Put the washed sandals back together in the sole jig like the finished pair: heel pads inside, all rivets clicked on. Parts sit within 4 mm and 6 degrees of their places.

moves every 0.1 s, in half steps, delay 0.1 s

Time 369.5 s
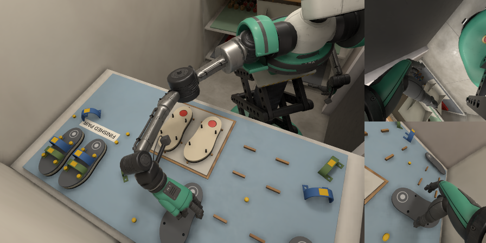C555 R479673291498600494587499452095t515492624i524602625m507602625r490541566l478539559e488637378 L664749465464561571418443507096t515512623i521394624m504394625r487393622l472396602e660668510

R491542489
R496534498500500502500
R498524500
R498512500
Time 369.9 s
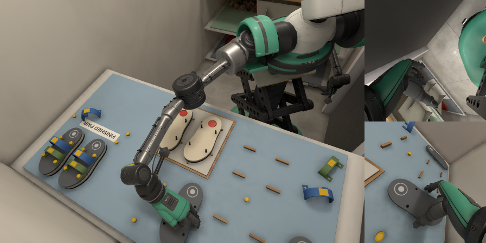C555 R477681289496600494587500451096t515491624i524602626m507602625r490541566l478539559e490639376 L664749465464561571418443507096t515512623i521394624m504394625r487393622l472396602e660668510

hold
hold
Rt500503500i500498500m500497500
Rt500505500i500496500m500495500
Ri500496500m500495500
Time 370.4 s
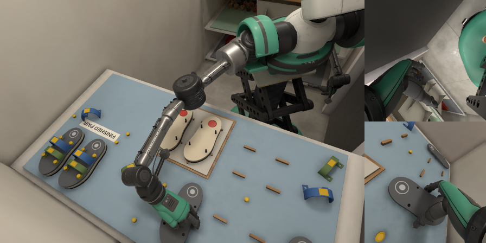C555 R477682289496600494587500451093t515492624i524600626m507601625r490541566l478539559e490639376 L664749465464561571418443507096t515512623i521394624m504394625r487393622l472396602e660668510

Ri500496499m500495500
Rt500498501i500496500m500499500
Rt500496499i500495500
Ri500494500m500501500
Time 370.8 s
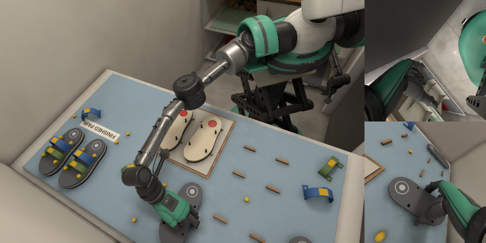C555 R477682289496600494587500451087t515494625i524595625m506597625r490541566l478539559e490639376 L664749465464561571418443507096t515512623i521394624m504394625r487393622l472396602e660668510

hold
Rt500501500i499500500m500499500
Rt500510502i500498500m500495500r500500499l501500499
Rt501519504i500493501m500491500r500500497l501500497
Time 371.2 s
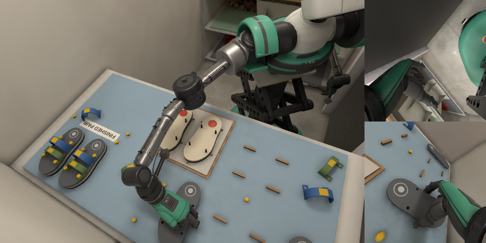C555 R477682289496600494587500451088t515492624i523592625m506597625r490541566l478539559e490639376 L664749465464561571418443507096t515512623i521394624m504394625r487393622l472396602e660668510

R500498500t501523504i499489501m500489500
R502490500t501520503i499487501r500500497l501500497
R502482500t501521502i499486500m499490499r500500497l501501498
R499466506l500501498
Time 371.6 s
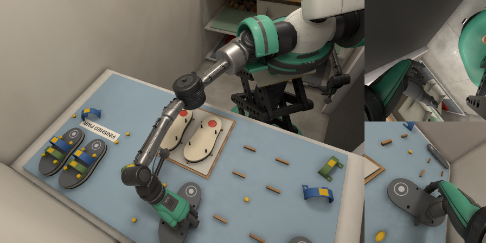C555 R477681289496600494587500451082t515496625i524592626m507594625r490541563l479539556e490638376 L664749465464561571418443507096t515512623i521394624m504394625r487393622l472396602e660668510

R496456514t500520502r500500497l500500498
R497452528t500521502m500491500l500500498
R497456544r500501497l500501498
R497472562
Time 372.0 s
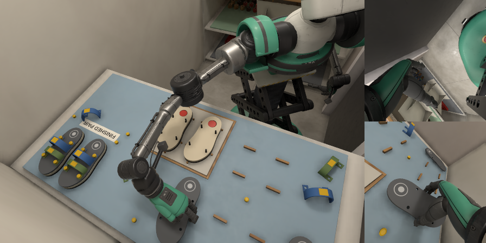C555 R477672293496600494587500451082t515495625i524591625m506593625r490540560l479540553e485636382 L664749465464561571418443507096t515512623i521394624m504394625r487393622l472396602e660668510

R497486576
R498492586r500501498l500501499
R497494590
R495498592e478464600
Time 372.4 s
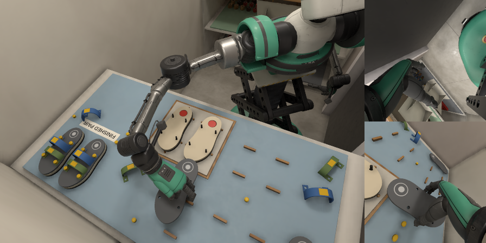C555 R476669310495600493587501451082t514495625i524591625m506593625r490542557l478541552e476629403 L664749465464561571418443507096t515512623i521394624m504394625r487393622l472396602e660668510

R493500592
R495500590500500498500
R499500591
R497498590
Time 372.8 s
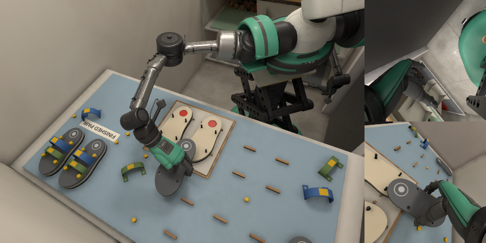C555 R475668329495600493587501451081t514495625i524591625m506593625r490542557l478542551e475623424 L664749465464561571418443507096t515512623i521394624m504394625r487393622l472396602e660668510

R493496590
R489494589
R489496589500500500500
R493498590
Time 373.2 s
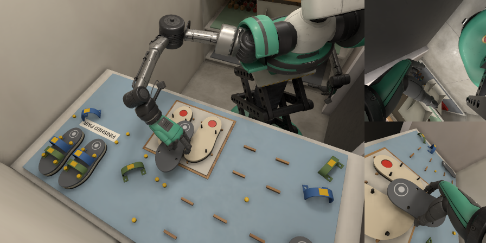C555 R474668348495600493587501451081t515495625i524591625m506593625r490542557l478542551e478619441 L664749465464561571418443507096t515512623i521394624m504394625r487393622l472396602e660668510

R498500588
R499502578
R498506564
R497514540
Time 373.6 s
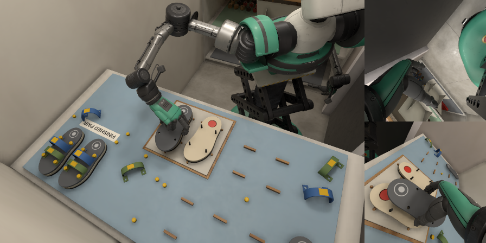C555 R473668366495600493587501451081t515495625i524591625m506593625r490542557l478542551e484619456 L664749465464561571418443507096t515512623i521394624m504394625r487393622l472396602e660668510

R500520520
R501520506
R502514502
R502508500
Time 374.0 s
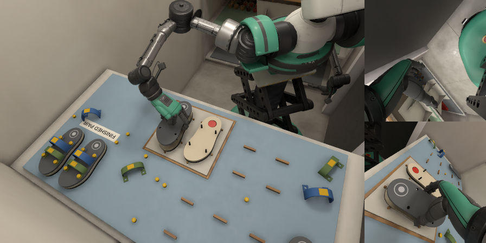C555 R473672370495600493587501451081t515495625i524591625m506593625r490542557l478542551e485619458 L664749465464561571418443507096t515512623i521394624m504394625r487393622l472396602e660668510

hold
hold
Rt502520502r500501499l500500499
hold
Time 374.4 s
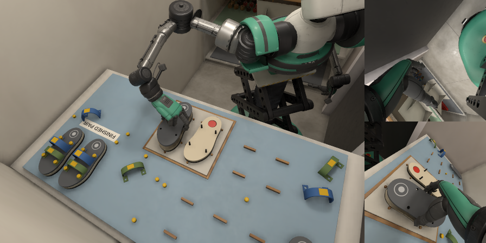C555 R473673370495600493587501451081t515495625i524591625m506593625r490542556l478542551e485619458 L664749465464561571418443507096t515512623i521394624m504394625r487393622l472396602e660668510

R498500500502502500500
R496502500
hold
hold
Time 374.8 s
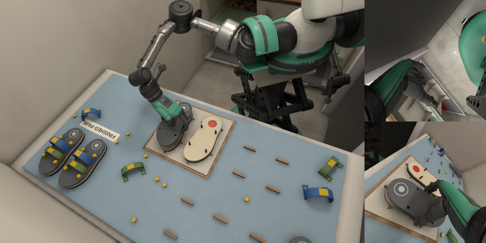C555 R473673370495600494587501450081t516495625i524591625m506593625r490543556l478542550e485619457 L664749465464561571418443507096t515512623i521394624m504394625r487393622l472396602e660668510

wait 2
R502500500500498498500
Rt500520502
R500500500500500500500
R500500500
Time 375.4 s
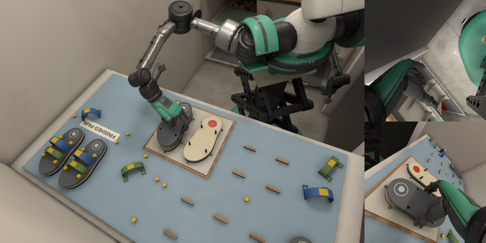C555 R473673370496600494587501451081t515495625i524591625m506593625r490543556l478542550e485619457 L664749465464561571418443507096t515512623i521394624m504394625r487393622l472396602e660668510

hold
hold
R500502500
R500504500
R500506500
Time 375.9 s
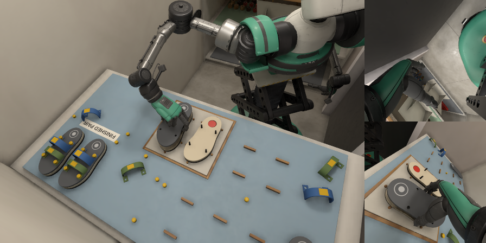C555 R473674370496600494587501451081t515495625i524591625m506593625r490543556l478542550e485620457 L664749465464561571418443507096t515512623i521394624m504394625r487393622l472396602e660668510

R500506500
hold
hold
hold
R500504500
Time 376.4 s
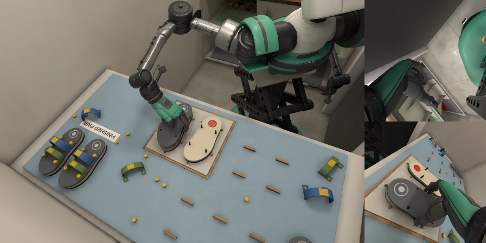C555 R473675370496600494587501451081t515495625i524591625m506593625r490543556l478542550e485620457 L664749465464561571418443507096t515512623i521394624m504394625r487393622l472396602e660668510

R500508500
R502510500
R502510502
R502508500t499520502i498487500m501491500
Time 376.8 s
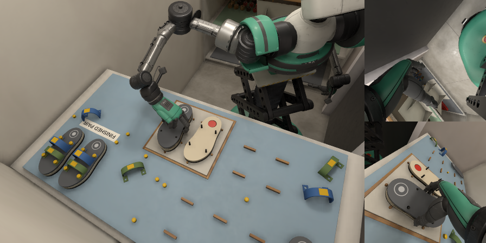C555 R473677370496600494587501451081t515495625i524591625m506593625r490543556l478542550e484620457 L664749465464561571418443507096t515512623i521394624m504394625r487393622l472396602e660668510

R502504500
R502502500
hold
hold
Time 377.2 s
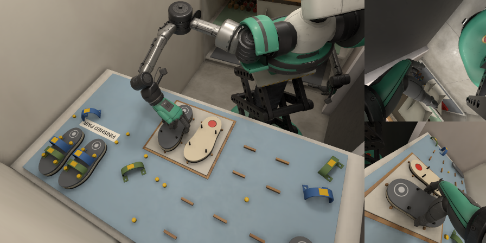C555 R473678370496600494587501451082t514495625i523591625m507593626r490543556l478542550e484620457 L664749465464561571418443507096t515512623i521394624m504394625r487393622l472396602e660668510

Rt501515502i499491500m500494500
Rt500505501i500497500m500498500
Rt500499500i500501500m500501500
Rt500499500i500501500m500501500
Rt500499500i500502500m500502500
Rt500499500i500502500m500503500
Rt500497499i500507500m500507500r500499501l500499501
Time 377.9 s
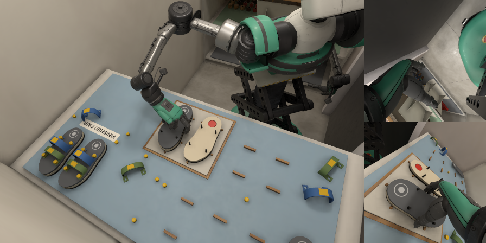C555 R473678370496600494587501451087t514492624i523593625m507595626r490543556l478542550e484620457 L664749465464561571418443507096t515512623i521394624m504394625r487393622l472396602e660668510

Rt501496499i500510500m500508500r500499502l501497503
Rt501497499r500498506l500499504
Rt501499500r500499504l500499503
Rt501502501r500497504l501500506
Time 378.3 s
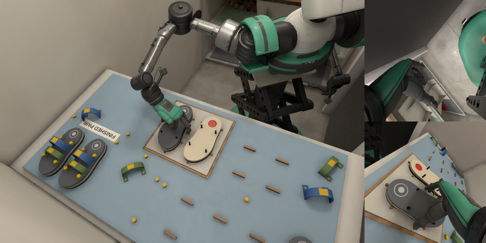C555 R473678370496600494587501451096t515489623i523603625m507603626r490541561l478540554e484620457 L664749465464561571418443507096t515512623i521394624m504394625r487393622l472396602e660668510

Rr500498503l501499504
Rr500499503l501500504
hold
Rr500501501l500500501
R500498500r500501501
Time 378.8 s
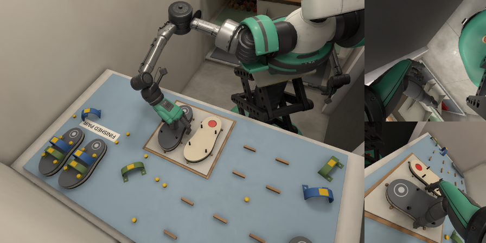C555 R473678370496600494587501451096t515491624i523603625m507603626r490539564l479539559e484620457 L664749465464561571418443507096t515512623i521394624m504394625r487393622l472396602e660668510

R500490500r500501501
R502480500m499500500r500500501
R500466496r500500501
R499454488
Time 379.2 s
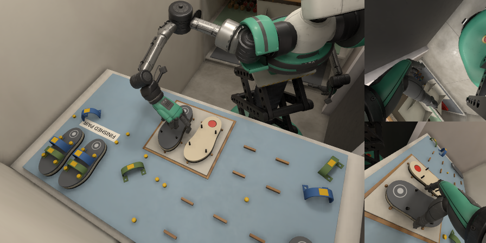C555 R473673370496600494587501451096t515491624i523603625m506603626r490540566l479539559e485620457 L664749465464561571418443507096t515512623i521394624m504394625r487393622l472396602e660668510

R505448474
R515450461
R530464449498500500500
R542478438496500502500
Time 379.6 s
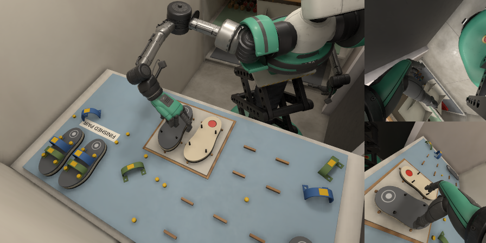C555 R477664362496600494587501451096t515491624i523603625m506603626r490540566l479539559e482618452 L664749465464561571418443507096t515512623i521394624m504394625r487393622l472396602e660668510

R551490430496500503500
R555498426496500503500
R555502426496500502500
R555502426494500501500t500499500
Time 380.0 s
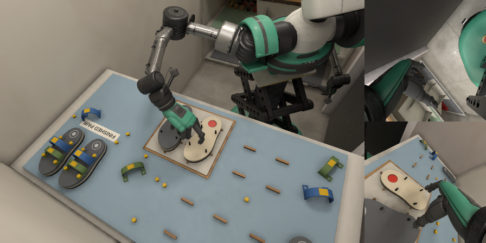C555 R488663347494599491587501451096t515491624i523603625m506603626r490540566l479539559e478618442 L664749465464561571418443507096t515512623i521394624m504394625r487393622l472396602e660668510

R553502426
R551500424494500501500
R550502421494500503500
R551504424
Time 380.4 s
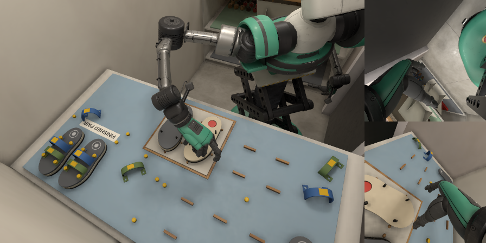C555 R499663330492599488587501451096t515490624i523603625m506603626r490540566l479539559e475620428 L664749465464561571418443507096t515512623i521394624m504394625r487393622l472396602e660668510

R553502424496500502500
R555500424494500501500
R555500426494500503500
R553500426
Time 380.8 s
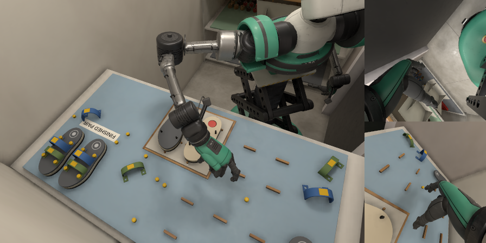C555 R511664314491599485587501451096t515490624i523603625m506603626r490540566l479539559e475625411 L664749465464561571418443507096t515512623i521394624m504394625r487393622l472396602e660668510

R551500426496500503500
R551498426494500503500i500501500m500501500
R551496426
R549494427494500501500
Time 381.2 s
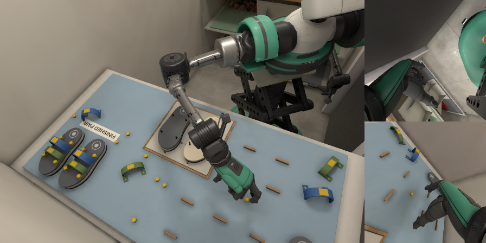C555 R522663298490598483587501451096t515490624i523603625m506604626r490540566l479539559e480634392 L664749465464561571418443507096t515512623i521394624m504394625r487393622l472396602e660668510

R549498427494500503500
R549498427494500503500
R551500426496500503500
R551500424496500503500
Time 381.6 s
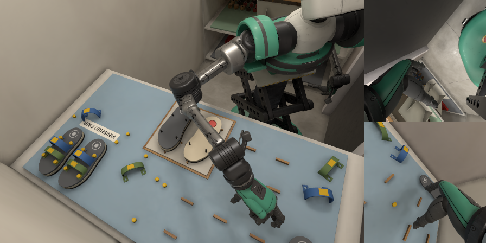C555 R532663282488597480587500451096t515490624i523603625m506604626r490540566l479539559e490641376 L664749465464561571418443507096t515512623i521394624m504394625r487393622l472396602e660668510

R551498424494500503500
R549496423494500503500
R549500423494500503500
R549510423e575486447
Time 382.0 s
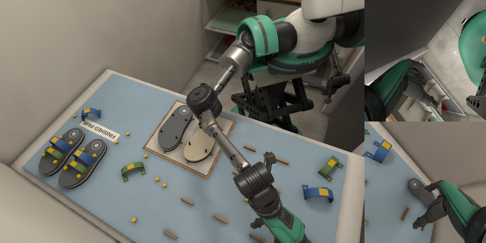C555 R543663265487597478587500451096t515490624i523603625m506604626r490540566l479539559e506641361 L664749465464561571418443507096t515512623i521394624m504394625r487393622l472396602e660668510

R547524427e578486453
R541534430496500502500e586486458
R531534443e578486467
R519526460e563486477
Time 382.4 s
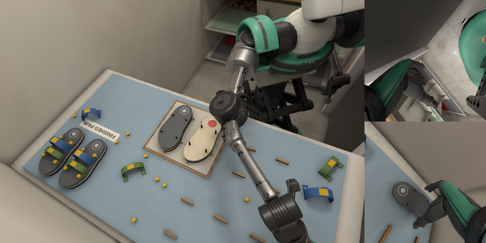C555 R553669251487596477587500451096t515490624i523603625m506604626r490540566l479539559e524638352 L664749465464561571418443507096t515512623i521394624m504394625r487393622l472396602e660668510

R507516479498500502500e536492488
Re511498495
hold
hold
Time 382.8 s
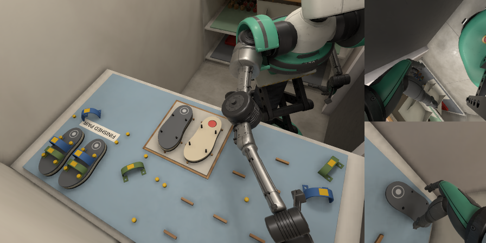C555 R554672248486596476587500451096t515490624i523603625m506604626r490540566l479539559e528637350 L664749465464561571418443507096t515512623i521394624m504394625r487393622l472396602e660668510

hold
hold
R498508498
R498520498
R498532496
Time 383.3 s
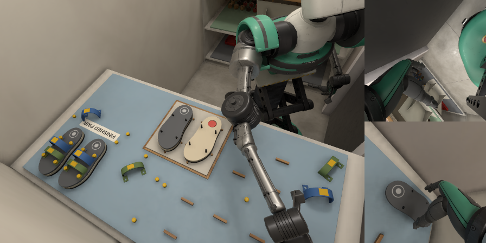C555 R553674248486596476587500451096t515490624i523603625m506604626r490540566l479539559e529638350 L664749465464561571418443507096t515512623i521394624m504394625r487393622l472396602e660668510

R497536494
R497534496
R498526500
R498518500
